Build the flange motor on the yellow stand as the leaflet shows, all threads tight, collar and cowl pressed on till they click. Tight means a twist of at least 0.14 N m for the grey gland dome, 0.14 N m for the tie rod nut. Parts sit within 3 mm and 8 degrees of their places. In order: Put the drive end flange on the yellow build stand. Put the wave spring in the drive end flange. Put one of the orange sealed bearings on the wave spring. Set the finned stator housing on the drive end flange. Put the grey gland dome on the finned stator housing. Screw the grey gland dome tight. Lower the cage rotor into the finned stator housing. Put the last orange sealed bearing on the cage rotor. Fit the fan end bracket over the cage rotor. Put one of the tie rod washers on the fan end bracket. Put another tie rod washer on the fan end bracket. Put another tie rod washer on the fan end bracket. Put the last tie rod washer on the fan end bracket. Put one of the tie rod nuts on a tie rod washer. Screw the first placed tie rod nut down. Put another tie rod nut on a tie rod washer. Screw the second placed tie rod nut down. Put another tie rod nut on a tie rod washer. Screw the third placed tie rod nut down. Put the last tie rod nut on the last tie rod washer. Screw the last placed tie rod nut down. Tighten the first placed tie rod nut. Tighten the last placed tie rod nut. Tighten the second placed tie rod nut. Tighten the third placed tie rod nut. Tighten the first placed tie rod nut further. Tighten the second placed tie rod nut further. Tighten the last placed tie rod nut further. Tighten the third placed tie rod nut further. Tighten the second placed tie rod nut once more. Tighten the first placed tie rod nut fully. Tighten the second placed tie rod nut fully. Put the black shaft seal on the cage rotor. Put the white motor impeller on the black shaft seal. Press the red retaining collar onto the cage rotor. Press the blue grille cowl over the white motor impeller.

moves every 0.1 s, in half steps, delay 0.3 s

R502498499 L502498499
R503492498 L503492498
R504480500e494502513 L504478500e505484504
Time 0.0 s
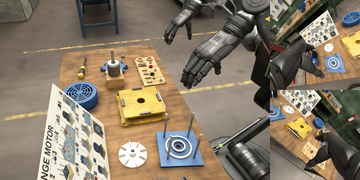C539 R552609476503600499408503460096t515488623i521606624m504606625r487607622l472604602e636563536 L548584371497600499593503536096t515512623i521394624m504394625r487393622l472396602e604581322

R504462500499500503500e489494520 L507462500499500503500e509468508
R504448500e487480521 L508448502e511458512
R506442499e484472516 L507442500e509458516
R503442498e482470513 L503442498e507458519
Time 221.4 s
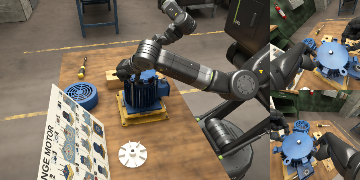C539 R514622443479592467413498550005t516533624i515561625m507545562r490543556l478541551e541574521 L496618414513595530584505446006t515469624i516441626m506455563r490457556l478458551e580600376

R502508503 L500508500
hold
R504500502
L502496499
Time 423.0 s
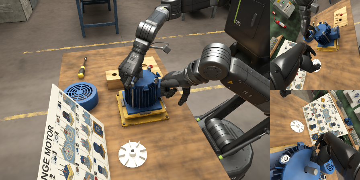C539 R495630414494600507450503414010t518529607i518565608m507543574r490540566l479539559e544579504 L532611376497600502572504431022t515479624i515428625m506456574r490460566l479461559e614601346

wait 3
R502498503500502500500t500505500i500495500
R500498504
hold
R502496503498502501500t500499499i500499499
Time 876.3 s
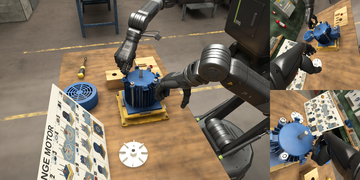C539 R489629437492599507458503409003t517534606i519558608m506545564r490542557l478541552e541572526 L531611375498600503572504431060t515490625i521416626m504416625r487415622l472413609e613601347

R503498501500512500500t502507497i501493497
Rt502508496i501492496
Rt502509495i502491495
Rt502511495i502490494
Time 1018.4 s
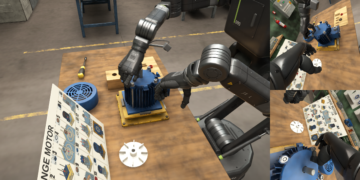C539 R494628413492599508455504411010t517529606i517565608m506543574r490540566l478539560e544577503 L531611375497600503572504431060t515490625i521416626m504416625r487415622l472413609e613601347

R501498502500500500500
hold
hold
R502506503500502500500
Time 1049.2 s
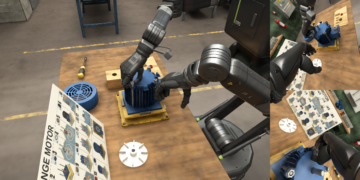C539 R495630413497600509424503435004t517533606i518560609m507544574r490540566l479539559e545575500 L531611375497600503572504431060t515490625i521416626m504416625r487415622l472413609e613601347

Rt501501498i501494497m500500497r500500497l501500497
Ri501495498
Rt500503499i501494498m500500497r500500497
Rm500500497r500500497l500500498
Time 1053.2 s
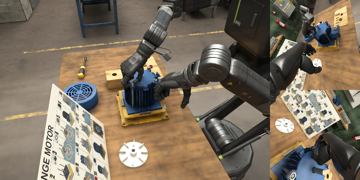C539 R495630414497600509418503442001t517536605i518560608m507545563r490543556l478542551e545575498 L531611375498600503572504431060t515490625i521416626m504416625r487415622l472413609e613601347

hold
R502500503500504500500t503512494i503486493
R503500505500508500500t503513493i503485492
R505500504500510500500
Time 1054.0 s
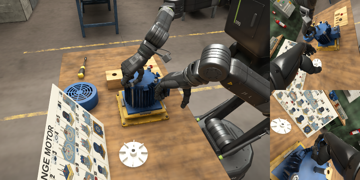C539 R495630414498600509413503450001t517536606i520560608m507545563r490543556l478542551e546575497 L531611375498600503572504431060t515490625i521416626m504416625r487415622l472413609e613601347

hold
R505500504500504500500
R505500504500506500500t504514492
R505500504500508500500
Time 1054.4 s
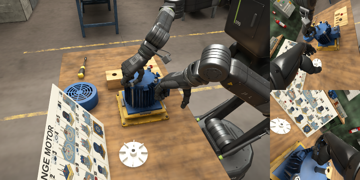C539 R495630414498600510412503452001t516536606i518560608m507545563r490543556l478542551e546575496 L531611375498600503572504431060t515490625i521416626m504416625r487415622l472413609e613601347

R505500504500508500500
hold
hold
R504500502500504500500
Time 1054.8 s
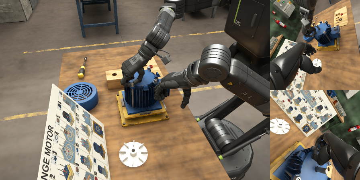C539 R495630414498600510410503456001t516536605i518560608m507545563r490543556l478542551e546575495 L531611375498600503572504431060t515490625i521416626m504416625r487415622l472413609e613601347

R504500502499508498500
R502500503499508498500
R502500503500508500500
hold
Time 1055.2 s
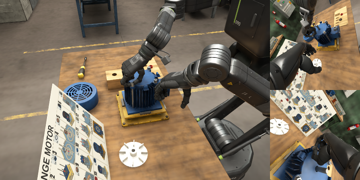C539 R495630414499600510409503458001t516536605i518560608m507545563r490543556l478542551e547575494 L531611375497600503572504431060t515490625i521416626m504416625r487415622l472413609e613601347

hold
R502500503500504500500
R502500503500506500500
R504500502500508500500
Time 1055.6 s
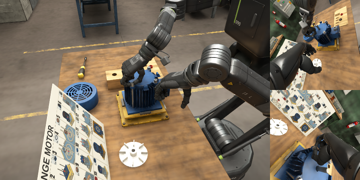C539 R495630414499600510408503462001t516536605i518560608m507545563r490543556l478542551e547575493 L531611375497600503572504431060t515490625i521416626m504416625r487415622l472413609e613601347

R505500504500508500500
hold
hold
hold
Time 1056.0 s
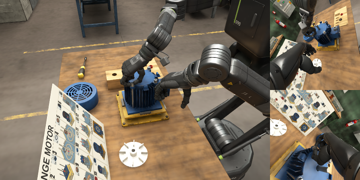C539 R495630414499600510406503465001t516536605i518560608m507545563r490543556l478542551e547575493 L531611375498600503572504431060t515490625i521416626m504416625r487415622l472413609e613601347

R504500502499504498500
R504500502499508498500
R504500502500508500500t506514492
R505500504500508500500
hold
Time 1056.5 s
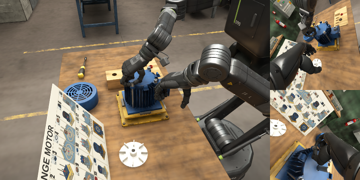C539 R495630414500600509405503468002t516536606i518560608m507545563r490543556l478542551e548575492 L531611375497600503572504431060t515490625i521416626m504416625r487415622l472413609e613601347

hold
hold
R504500500500504500500
R504500500500506500500
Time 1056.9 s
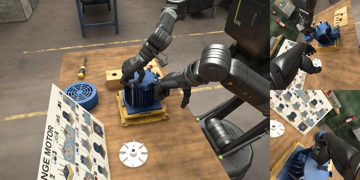C539 R495630415500600509404503472002t517536605i518560608m507545563r490543556l478542551e548575491 L531611375498600503572504431060t515490625i521416626m504416625r487415622l472413609e613601347

R504500500500508500500
R504500500500506500500
R504500500500504500500
hold
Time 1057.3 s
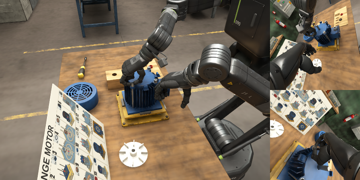C539 R495630415501600509403503475002t517536605i518560608m507545563r490543556l478542551e549575490 L531611375497600503572504431060t515490625i521416626m504416625r487415622l472413609e613601347

hold
R504500500500496500500t502507497i501492496
R504500500500492500500t499500500i500499500
R504500500500490500500t500499500i500501500
R504498500500490500500t500498500i500502500
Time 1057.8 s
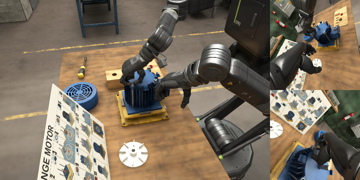C539 R495630415501600510403503477002t518536605i518560608m507545563r490543556l478542551e549575490 L531611375498600503572504431060t515490625i521416626m504416625r487415622l472413609e613601347

R504496500500492500500t501497501i500502500
R503492501500494500500t500497500i500502499
R503488501t500496501i500503500
R501486502t500498500i500502500
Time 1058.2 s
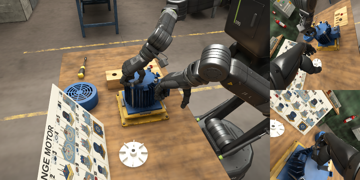C539 R495630414500600510404503471004t517535606i518562608m507545563r490543556l478542551e548575491 L531611375498600503572504431060t515490625i521416626m504416625r487415622l472413609e613601347

Rt500498500m500499503r500498502l500499502
Rm500499506r500499504l500499503
Rt500498500r500498507l501498506
Rm499500506l500499504
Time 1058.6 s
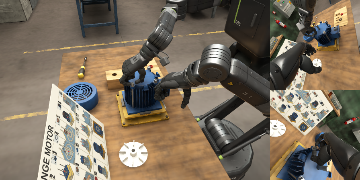C539 R495629414500599510405503469009t517531606i518565608m507545563r490543556l478542551e548575491 L531611375497600503572504431060t515490625i521416626m504416625r487415622l472413609e613601347

R502496503500498500500m499500506r500499503l500500503
R502496503500490500500r500500502l500500502
R501496502500478500500m500500503r500500502e494494517
R501498502500470500500
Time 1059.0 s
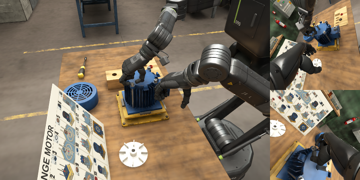C539 R495628414500599510405503469010t517529606i518565608m506544570r490541562l478540556e548574491 L531611375498600503572504431060t515490625i521416626m504416625r487415622l472413609e613601347

R501496502498466501500r500500502l501500501
R503498501497464499500
R501498502499464498500r500499501
R501496502500470500500l500499501
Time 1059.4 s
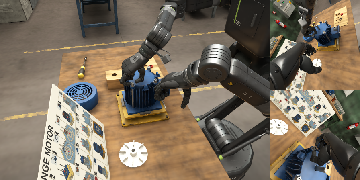C539 R495628414499599510410503457011t517529606i518566608m506544574r490541564l478540558e547574494 L531611375497600503572504431060t515490625i521416626m504416625r487415622l472413609e613602347

R501496502500476500500
R502498503500486500500
R502498503
hold
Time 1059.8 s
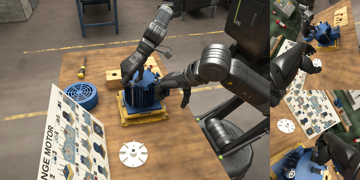C539 R495628413496600509424503435011t517529606i518566608m506544574r490540566l479539559e545575500 L531611375497600503572504431060t515490625i521416626m504416625r487415622l472413609e613602347

hold
R504506502498502501500
R504512502498504501500
R502510503500504500500
R501502502500504500500
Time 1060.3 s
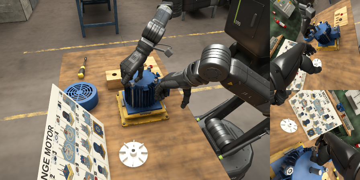C539 R495628413496599509427504432011t517529606i518566608m506544574r490540566l479539560e545575501 L531611375498600503572504431060t515490625i521416626m504416625r487415622l472413609e613602347

hold
R503496501500502500500
R501496502
hold
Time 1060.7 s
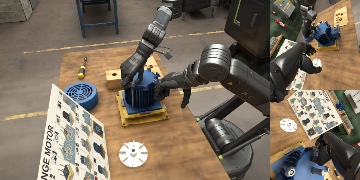C539 R495630413496600509425503434011t517529606i518566608m506544574r490540566l479539560e545576500 L531611375498600503572504431060t515490625i521416626m504416625r487415622l472413609e613601347

hold
R502498503
hold
hold
